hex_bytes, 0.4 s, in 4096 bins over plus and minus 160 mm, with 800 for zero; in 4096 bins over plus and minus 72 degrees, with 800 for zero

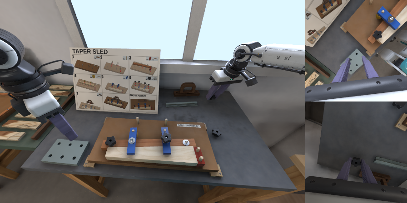R 318 395 474, -4 97 24, -98 0 -19, 34. L -274 326 213, 0 100 0, 75 0 -67, 44. Base. Camera 439, 0 67 74, 100 0 0

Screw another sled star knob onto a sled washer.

949B5170A800800800FFF800800800800800800A77800800800
